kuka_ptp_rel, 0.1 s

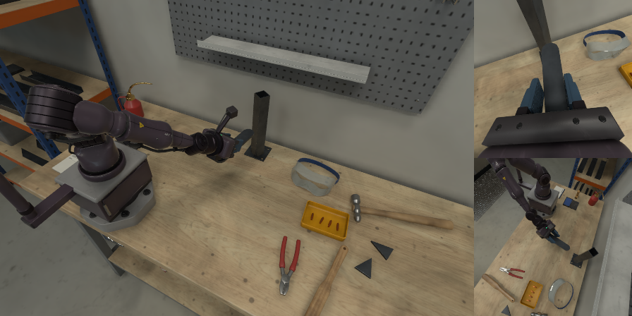R joints 41 47 66 131 -110 -12 -140, 316 230 221, 14 82 -55, 99 -17 0, 38. Camera 601 -311 753, -32 64 -70, 89 45 1

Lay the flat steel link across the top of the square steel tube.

PTP_REL {A1 2.66, A2 1.74, A3 8.27, A4 1.34, A5 2.41, A6 7.30, A7 2.17}
GRIP(0.2)
